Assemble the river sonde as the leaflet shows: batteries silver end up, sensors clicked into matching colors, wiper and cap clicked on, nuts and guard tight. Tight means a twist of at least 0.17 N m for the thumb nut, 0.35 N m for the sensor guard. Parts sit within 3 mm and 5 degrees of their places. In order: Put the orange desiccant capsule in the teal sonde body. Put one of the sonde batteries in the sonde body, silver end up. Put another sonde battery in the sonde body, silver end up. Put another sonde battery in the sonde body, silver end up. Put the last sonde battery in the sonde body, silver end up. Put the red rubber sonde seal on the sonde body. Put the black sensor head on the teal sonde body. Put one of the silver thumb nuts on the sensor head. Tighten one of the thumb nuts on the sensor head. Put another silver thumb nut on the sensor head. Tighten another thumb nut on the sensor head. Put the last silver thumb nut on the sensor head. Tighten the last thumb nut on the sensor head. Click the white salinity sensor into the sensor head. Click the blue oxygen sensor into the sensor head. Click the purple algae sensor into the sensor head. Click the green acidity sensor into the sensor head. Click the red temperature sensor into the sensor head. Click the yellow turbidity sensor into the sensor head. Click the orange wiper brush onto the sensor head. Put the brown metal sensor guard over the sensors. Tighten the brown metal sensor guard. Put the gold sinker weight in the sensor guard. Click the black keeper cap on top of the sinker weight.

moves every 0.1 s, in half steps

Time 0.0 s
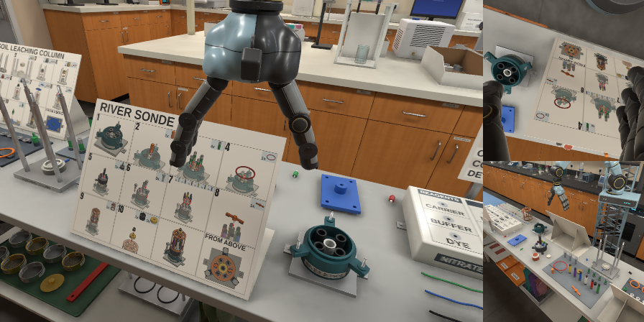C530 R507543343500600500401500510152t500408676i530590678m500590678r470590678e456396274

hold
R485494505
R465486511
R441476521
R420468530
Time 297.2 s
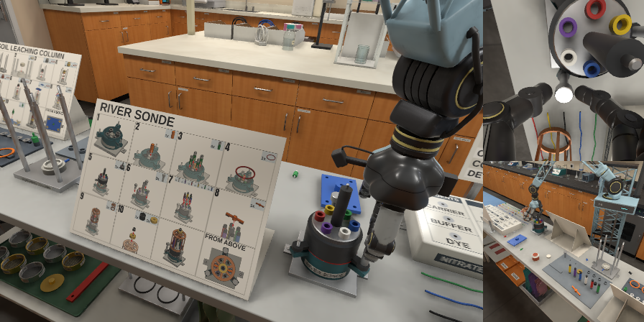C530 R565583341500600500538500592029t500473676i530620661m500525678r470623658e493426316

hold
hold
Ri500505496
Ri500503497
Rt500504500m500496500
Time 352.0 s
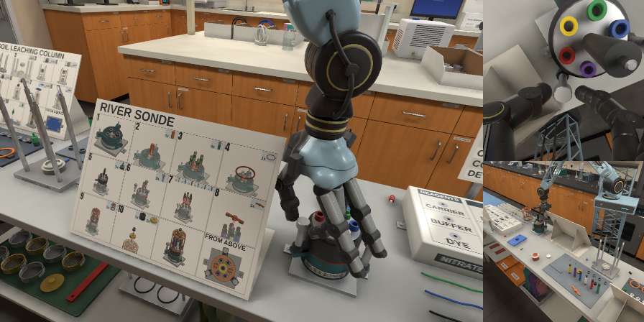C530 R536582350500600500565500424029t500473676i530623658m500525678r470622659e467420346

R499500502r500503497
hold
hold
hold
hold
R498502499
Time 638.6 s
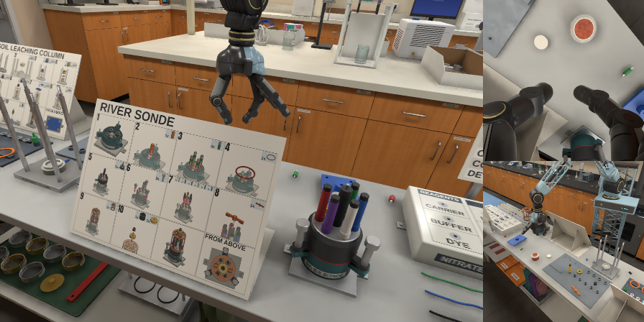C530 R504565428500600500595500532027t500474676i530625657m500524678r470625657e440422365

R405518541500508500500
R404520538500508500500
R404520538500508500500
R406518539500508500500
R406520539500508500500
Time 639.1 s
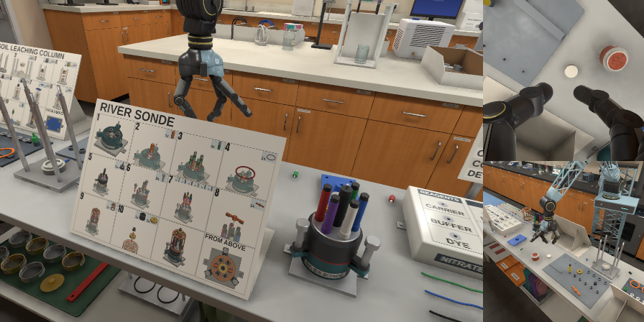C530 R477570440500600500597500523027t500474676i530625657m500524678r470625657e426422371

R407520541500508500500
R408520540502508501500
R406520539501508503500
R405520536499510502500
R406520539500508500500
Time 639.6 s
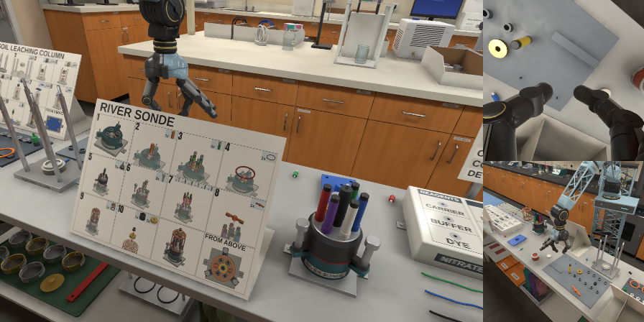C530 R452576450500600500599500515027t500474676i530625657m500524678r470625657e412426377

R414524536500506500500
R426528532500504500500
R440532525
R450532521502502501500
R463534515
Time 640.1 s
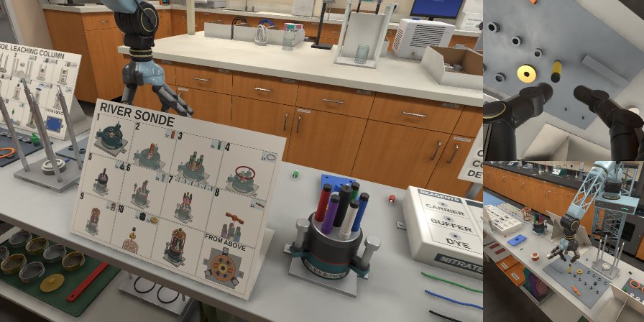C530 R436583457500600500599500512027t500474676i530625657m500524678r470625657e401432382

R476536510
R487534505
R496530500
R500522500
R501516498
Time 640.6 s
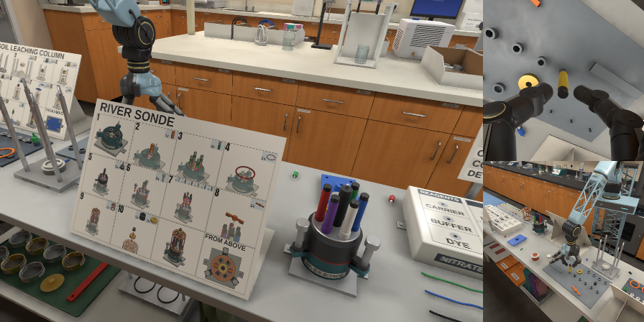C530 R433591458500600500599500512027t500474676i530625657m500524678r470625657e400437385

R500508500
hold
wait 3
Rt500504500m500496500
Rt500506500m500494500
Rt500506500m500494500
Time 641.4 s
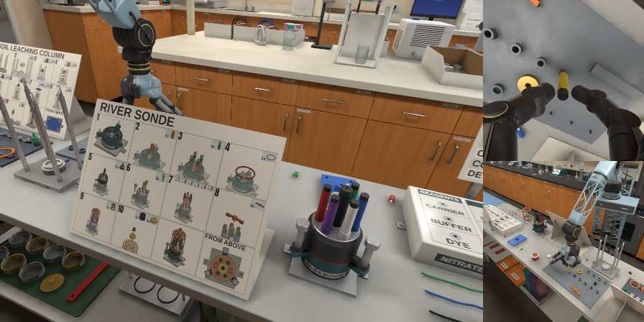C530 R433592458500600500599500512019t500478676i530625657m500520678r470625657e400438386

Rt500506500m500494500
Rt500506500m500494500
Rt500506500m500494500
Rt500505498m500492497r500499501
Rt500513494i500496503m500478489r500494505
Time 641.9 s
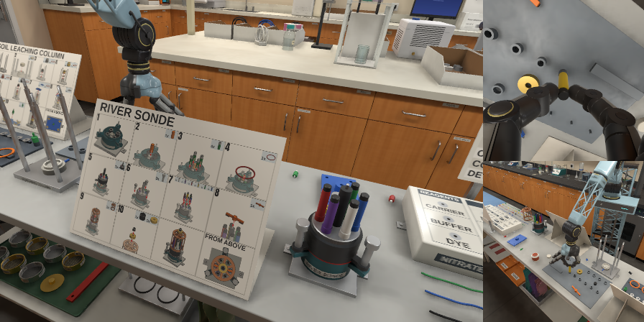C530 R433592458500600500599500512010t500482677i530624657m500516679r470624657e400438385

Rt500522488i500492506m500466480r500493506
Rt500524488i500493506m500464479r500492506
Rt500524488i500492506m500464479r500492506
Ri500492506r500492506
Ri500492506m500464480r500492505
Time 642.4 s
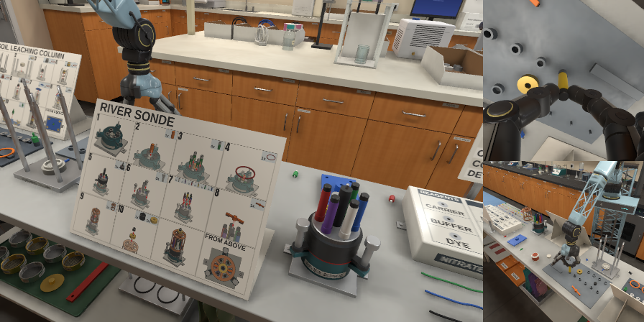C530 R433592458500600500599500512008t500483676i530612667m500514678r470612667e400438386

Ri500492505r500492505
Ri500492505r500492505
Rr500492505
R500496500i500494503r500492504
R500494500
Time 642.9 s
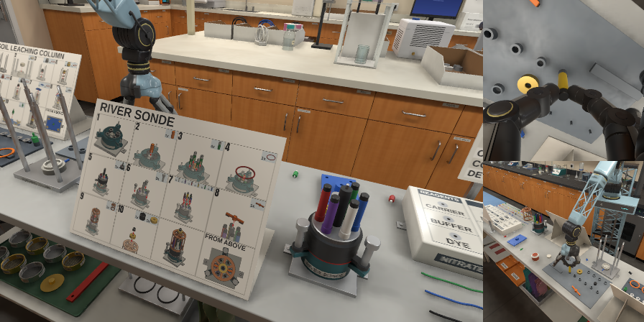C530 R433591458500600500599500512008t500483676i530602673m500514678r470599674e400438386

R500492500i500496502r500496502
R498492499i500496502r500496501
R498492499
R500492500
R500490500
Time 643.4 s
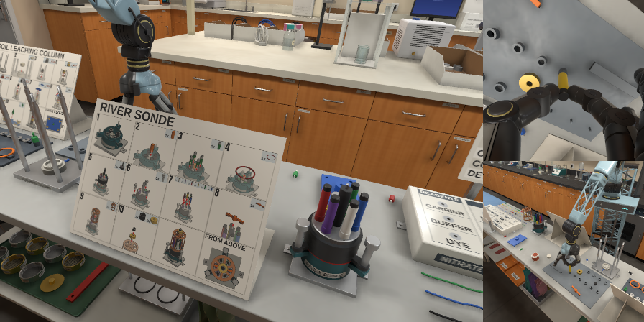C530 R433590458500600500599500512008t500483676i530597676m500514678r470594676e400437385

R500492500i500498501
R501494498
hold
R500498500
hold
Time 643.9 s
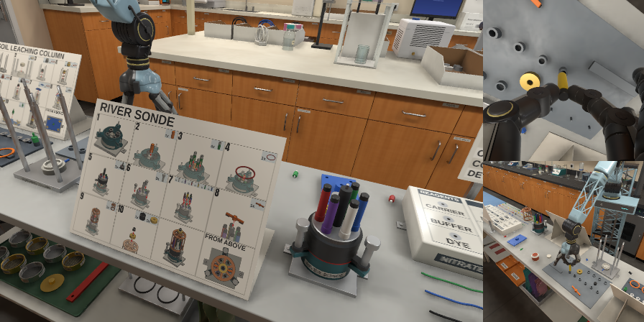C530 R433588458500600500599500512008t500483675i530596676m500514678r470594676e400436384

hold
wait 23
R500486500
R501472498
R501456498
R500450500
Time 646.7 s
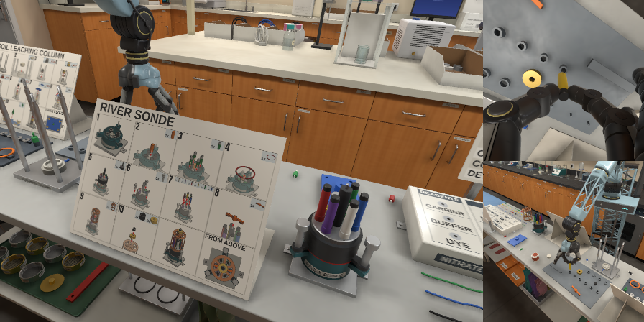C530 R433583458500600500599500512008t500483675i530596676m500514678r470594676e399433382

R499446502
R498446499
R501456498
R502468501
hold
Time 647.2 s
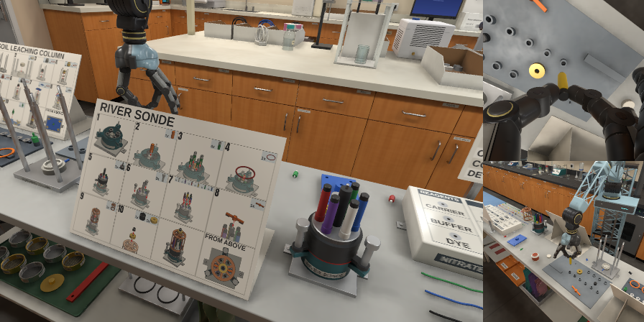C530 R433571458500600500599500512008t500483675i530596676m500514678r470594676e398426377

R499496502
hold
R500498500
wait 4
R501498498
hold
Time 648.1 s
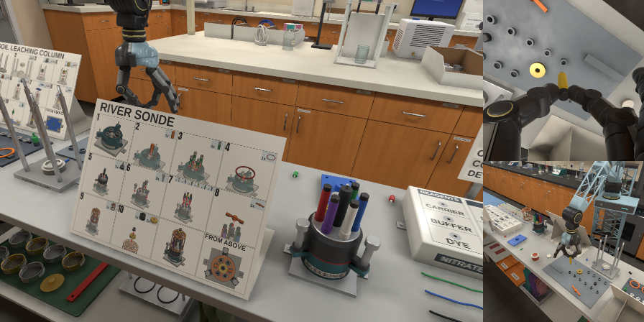C530 R433571458500600500599500512008t500483675i530596676m500514678r470594676e398426377

hold
hold
R516498494
R533496488
R553496481
R565496475
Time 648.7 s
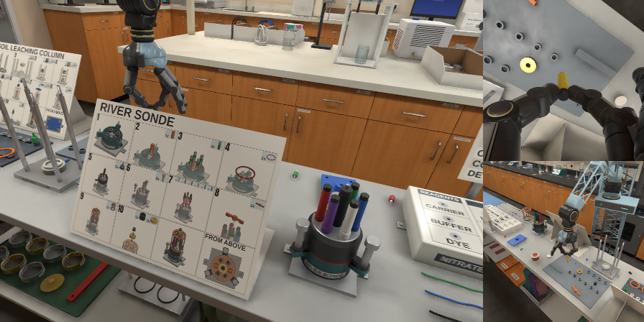C530 R441570455500600500599500512008t500483675i530596676m500514678r470594676e402425376

R568494472e530494495
R569492470
R571492471
R572492472
R575492471
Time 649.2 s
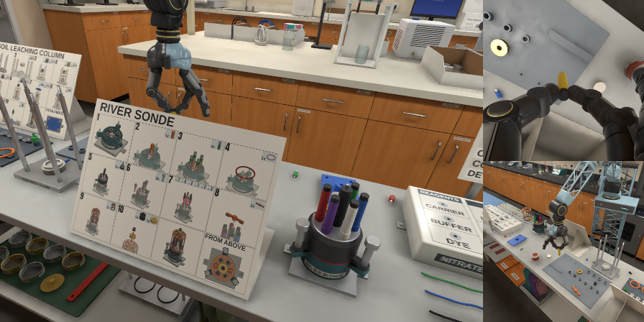C530 R459568447500600500599500512008t500483675i530596676m500514678r470594676e411423374

R574492468
R577492465
R580492464
R580492464
R580492464
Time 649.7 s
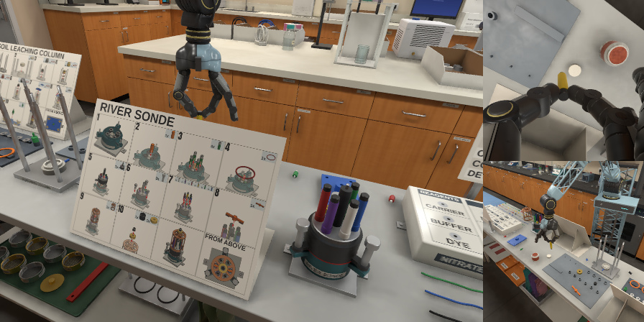C530 R478566439500600500599500512008t500483675i530596676m500514678r470594676e423421371

R583492463
R583492461
R584494459
R582494458
R582494458
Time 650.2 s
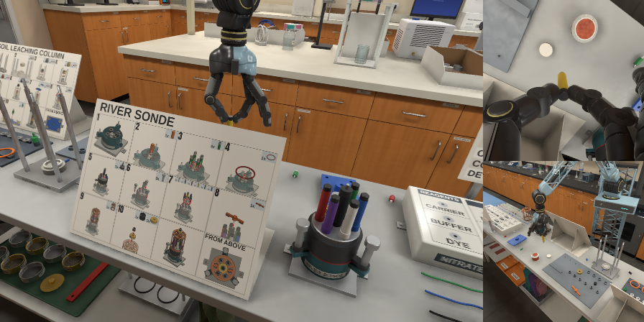C530 R501565428500600500599500512007t500483675i530596676m500514678r470594676e435421367

R582492460
R581492456
R580492453
R576490447
R572490446t500521491i500499500m500467482r500500501
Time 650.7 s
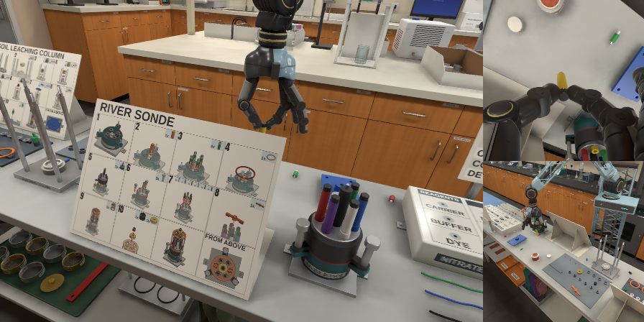C530 R522562415500600500599500512007t500484675i530595676m500514678r470594676e447422362

R569488442t500515494i500498501m500474488r500498501
R568488440498498499500t500510496i500497501m500482492r500497502
R565486436r500498501
R562486435i500499500r500501500
R561486432i500501499
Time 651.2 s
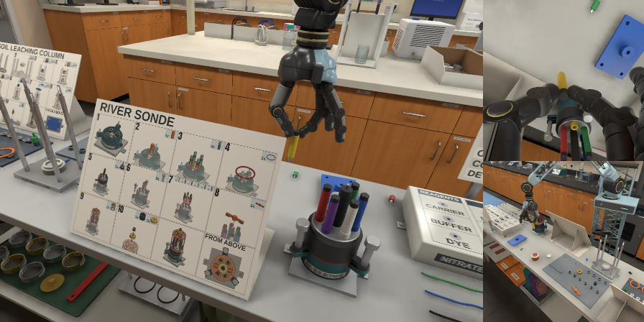C530 R538560401500600500599500513008t500483676i530592677m500514678r470592677e457421355

R559488431
R556488432501498498500
R550488432
R536490428
R523494429499500497500t500512495i500501500m500480491r500501499
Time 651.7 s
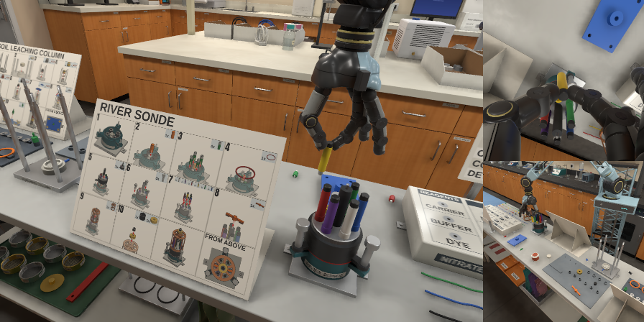C530 R552557381501600500599499514008t500483676i530593677m500514678r470594677e465419347

R509496432498500495500
R501498435498500495500
R496504442500500496500
R497512451
R499520467
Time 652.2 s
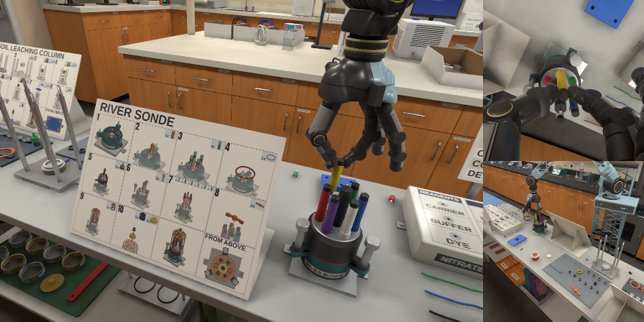C530 R552558366504600500599496514008t500483676i530594676m500514678r470595676e465414340

R501522481498500499500t500511496m500482492
R500520489
R500514494
R500506496
hold
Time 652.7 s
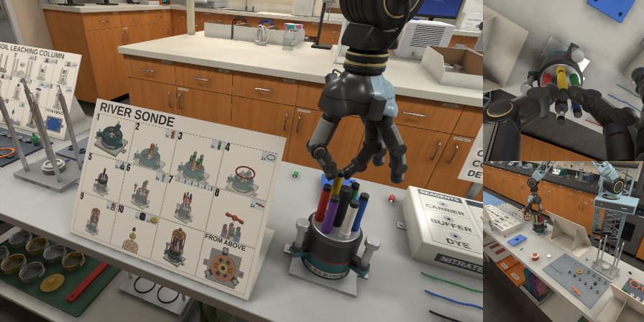C530 R553562364504600499599496514008t500483676i530594676m500514678r470595676e466415340

hold
hold
R500500500
R500504500
R500506500
R500506500
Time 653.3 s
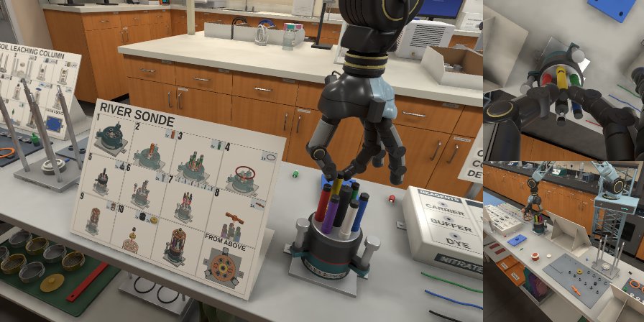C530 R553563364504600499599496514008t500483676i530594676m500514678r470595676e467416340

R501506498
R499506497
R498506499
R500506500
R500506500
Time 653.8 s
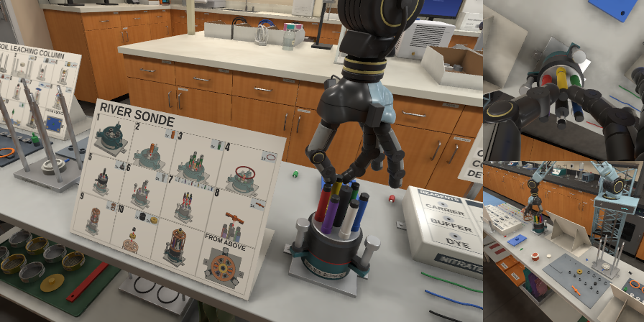C530 R553565363504600499599496514008t500483676i530594676m500514678r470595676e467416340

R500506500
R500506500
R500508500
hold
hold
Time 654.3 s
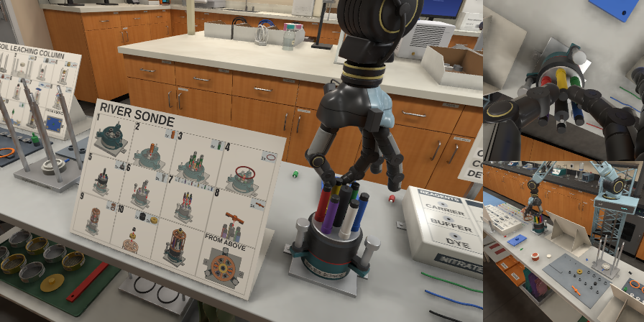C530 R553566363504600499599496514008t500483676i530594676m500514678r470595676e468417341

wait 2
R500502500
R500504500
R500504500
R498506499t500512495m500480491
R500508500t500515494m500477489
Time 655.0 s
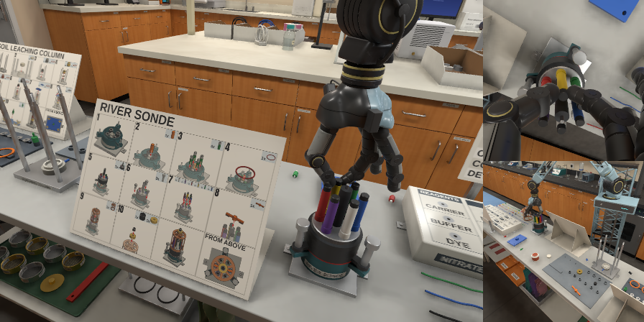C530 R553567363504600499599496514008t500483676i530594676m500514678r470595676e469417341

R500508500t500517493m500474487
R500510500t500519492m500471485
R500512500t500522490m500467482
R500500500t500524489m500465480
hold
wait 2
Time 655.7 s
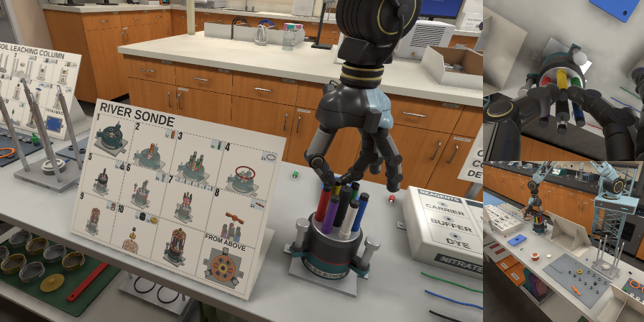C530 R552567364504600499599496514007t500483675i530594676m500513677r470595676e468418341

hold
hold
hold
R502498501
hold
hold
hold
hold
hold
R500496500
hold
hold
hold
hold
hold
hold
R500500500
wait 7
Rt500517493m500474488
Rt500505498m500492497
R500498500t500499500m500501500
hold
hold
Rt500500499m500500499
Rt500497499m500502499
hold
Rm500502500
Rt500499500i500509496r500509496
